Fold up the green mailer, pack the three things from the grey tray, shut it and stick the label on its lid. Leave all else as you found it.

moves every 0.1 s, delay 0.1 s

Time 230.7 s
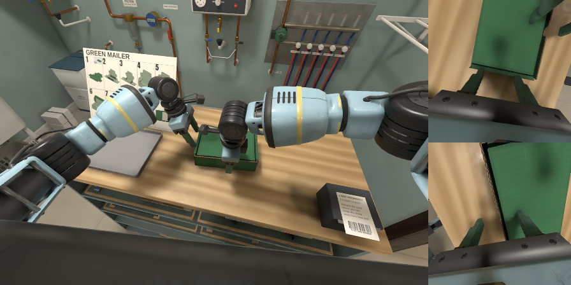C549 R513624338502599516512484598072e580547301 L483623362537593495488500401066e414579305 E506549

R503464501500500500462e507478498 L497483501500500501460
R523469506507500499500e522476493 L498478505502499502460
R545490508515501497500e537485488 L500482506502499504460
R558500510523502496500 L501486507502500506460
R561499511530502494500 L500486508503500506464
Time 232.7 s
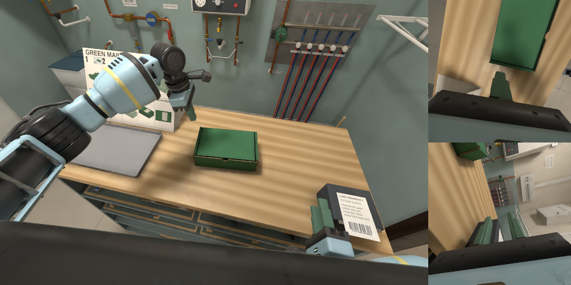C549 R571617288522504597502400503034e628585253 L481604368521598504489507401000e419567310 E506549

R521506447e521504435
R533508456e526484435
R545508476e527465444
R545506493e521460460
R527504500
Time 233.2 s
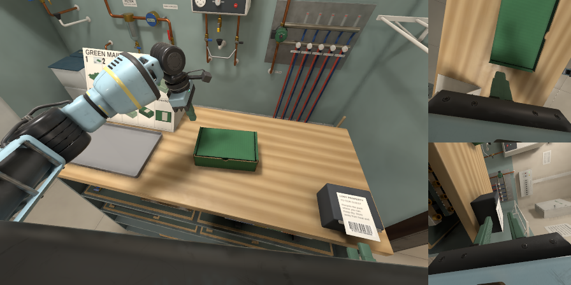C549 R590620273522503597501400503034e640575223 L481604369521598504489507401000e419567310 E506549

hold
hold
hold
hold
R503501511
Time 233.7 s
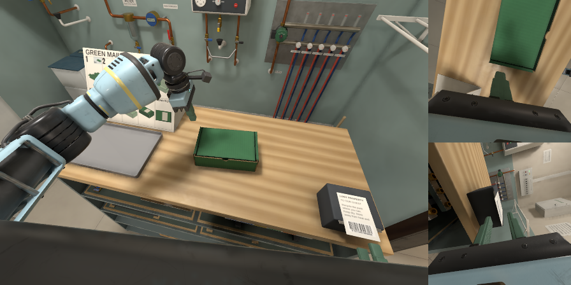C549 R591620273522503597501400503034e641573222 L481605369521598504489507401000e419566310 E506549

R505501521
R505500522
R504500517 L500500500
R502501509
R500501503499501500466
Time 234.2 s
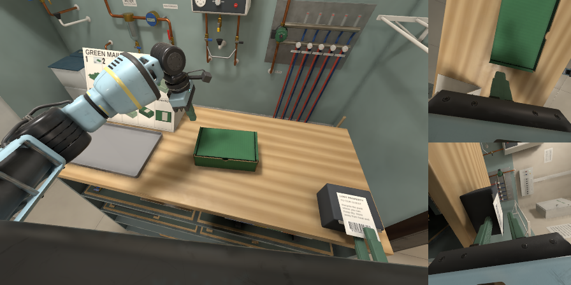C549 R593621282522503597501400503034e642572223 L481604369521598504489507401000e419566310 E506549

hold
R500499500500500500500
hold
hold
hold
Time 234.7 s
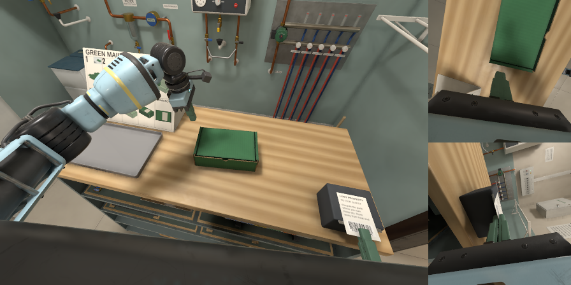C549 R593621282523504597501400504000e642572223 L481604369521598504489507401000e419566310 E506549

hold
R499494498
R498486496502500499500
R498475493509500498500
R498468492514500497500
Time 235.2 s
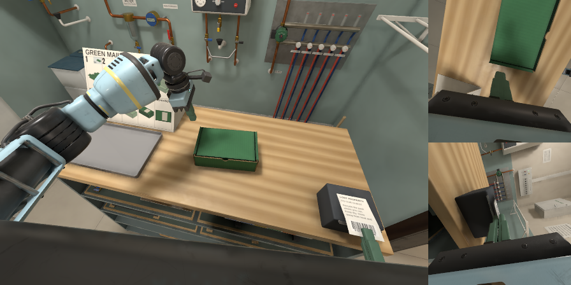C549 R592613280523495597499400495000e642571222 L481604369521598504489507401000e419566310 E506549

R499477495511500498500
hold
hold
hold
R485499520
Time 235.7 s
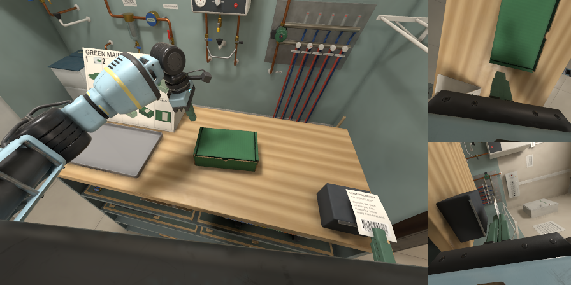C549 R592609280523488597498401489000e642570222 L481604369521598504489507401000e419566310 E506549

R469499541e487529532
R462498550e481534542
R461498550500500499500e478531542
R460499548e474529542
R460499547498499500500e472524541
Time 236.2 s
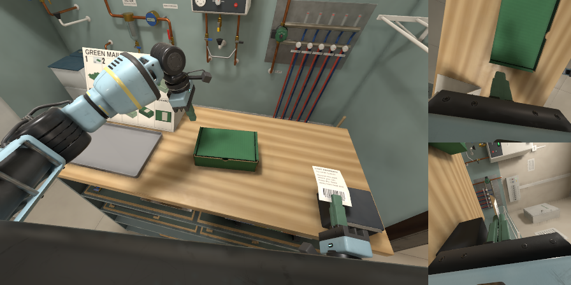C549 R570608307523488597497401488000e631587242 L481604369521598504489507401000e419566310 E506549

R460500548496498501500e472518539
R462499548495497501500e473511537
R461498548494496501500e472507536
R460499547494496501500e470506536 L503501500
R456500544494496501500e466506535 L520501499
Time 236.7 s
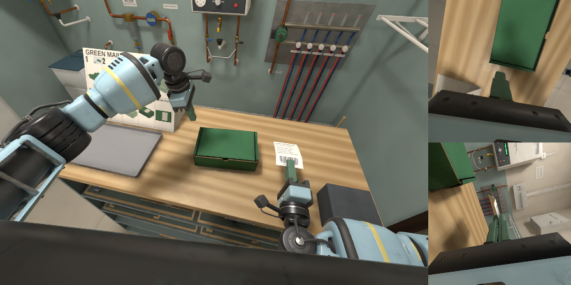C549 R549607333518497598499400497000e615593263 L483605369521598504489507401000e419566310 E506549

R451503540494496501500e461507533 L538502497500500501500
R447506531494496501500e456508529 L546502497
R445510524494496501500e453509525 L547502498499500502500
R447517519496497501500e453511518 L547505497
R455524515497498500500e456512511 L546510497500500501500
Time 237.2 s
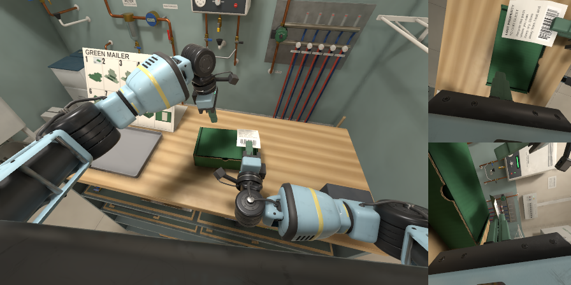C549 R520613348512506599500400506000e591598278 L508607367519598503488505401000e440564313 E506549

R473522506493499500500e474508504 L539523497500500501500
R491515499490500501500e492503500 L530532497500500501500
R500510497489500502500e501500499 L515522498
R500509497489500502500e502499500 L505509499
R499506498493499501500 L500509501
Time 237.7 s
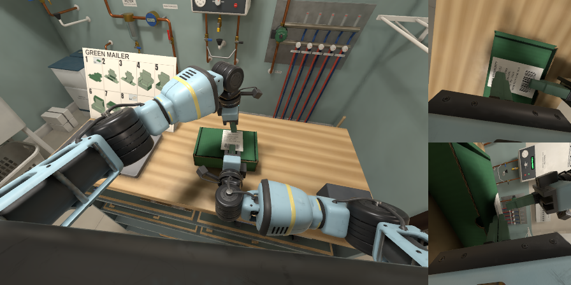C549 R515620348511523597502403523000e584600279 L518617366518598503488505401000e453566311 E506549

L500517500
L500517500
R500499500500500500522 L499511500
R500495501 L499507500
R499492499
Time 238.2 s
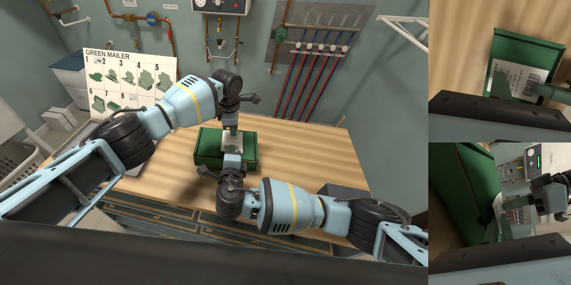C549 R516618349511523597503403523021e585600280 L518622367518598503488506401000e454569310 E506549

R498494486
R498491473
R504491473
R512492480499501500500 L499504499
R524493489495501500500e523494495 L499495497
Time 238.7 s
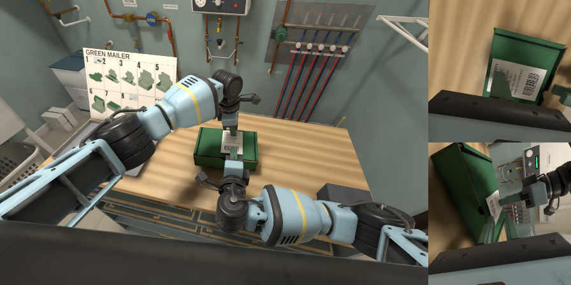C549 R517614337511525596503403525022e588601277 L518622366518598503488506401000e454569310 E506549

R534494495490500501500e533487495 L498486493
R538494499488500502500e537483493 L497486483
R538495502487500502500 L495496473
R538494508487500501500 L496509478
R537493514487500501500 L498516490
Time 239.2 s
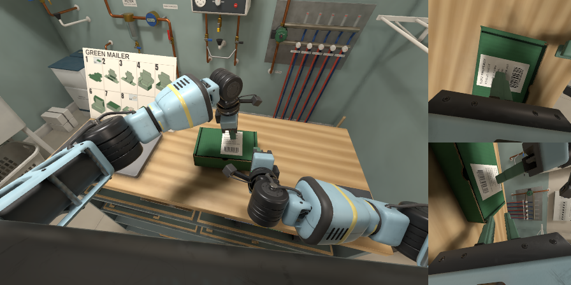C549 R537611338510545589505411545022e607593273 L517619357518598504488506401000e445572310 E506549

R535493518487501501500 L500514497
R532492519488501502500 L500508501
R531492518487500502500 L499506501
R529494517488500502500 L499503501
R517497511493500501500 L499493499e497494503
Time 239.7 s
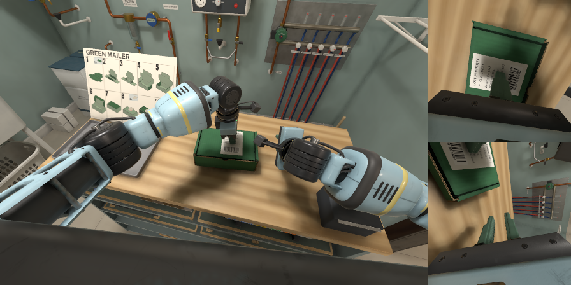C549 R554607347509565575507424565022e618581271 L517622357518598503488505401000e445574310 E506549

L498482495
L498481484
R500499499500500500500 L497493475
L497510481
L499520492
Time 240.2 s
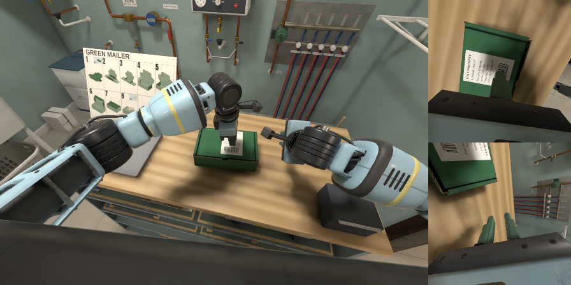C549 R556606348509567574507426566022e618580271 L515619348518598503488505401000e439575310 E506549

L500519497
L500511499
L500506499
L500503499
L500489499
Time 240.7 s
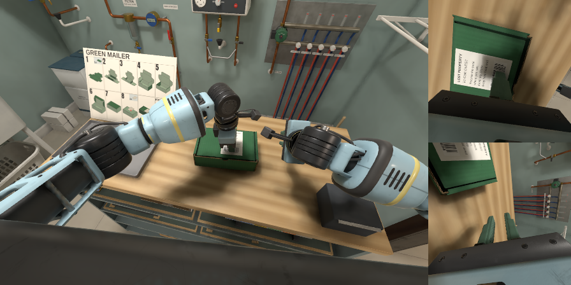C549 R556607348509567574507426566022e618580271 L515622348518598503488505401000e438577309 E506549

L497474501499500500540
L478467509501500499540
L456474516501500499540
L443478522501500498537
L442477523e457487498
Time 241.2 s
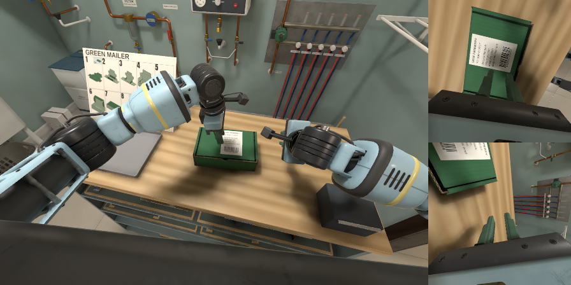C549 R556606348509567574507426566022e618580271 L496607355520598505489507401049e426571310 E506549

L444477521501500499500e460485496
L451480517501500498500
L470488510
L490498503
R500501500 L500501501
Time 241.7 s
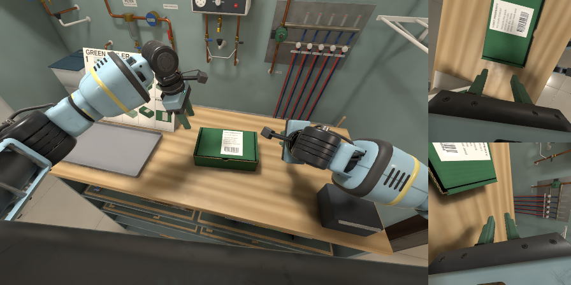C549 R556607348509567574507426566022e618580271 L479601361522597506489508401050e412567308 E506549

hold
hold
hold
hold
hold
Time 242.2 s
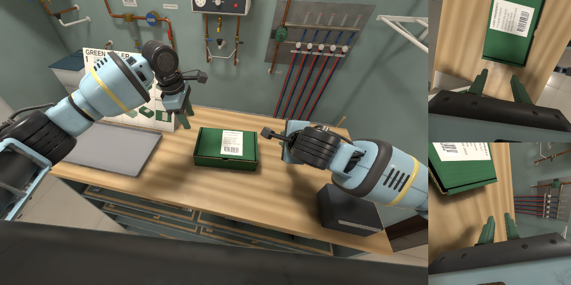C549 R556607348509567574507426566022e618580271 L479601361522597506489508401050e412567308 E506549

hold
hold
hold
hold
hold
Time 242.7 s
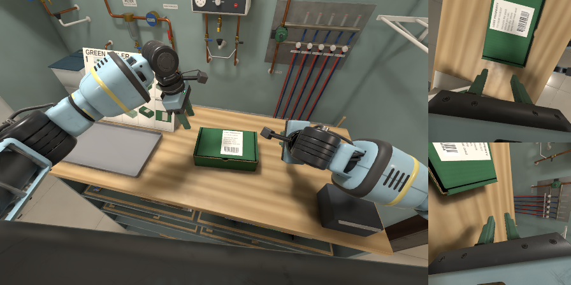C549 R556607348509567574507426566022e618580271 L479601361522597506489508401050e412567308 E506549

done
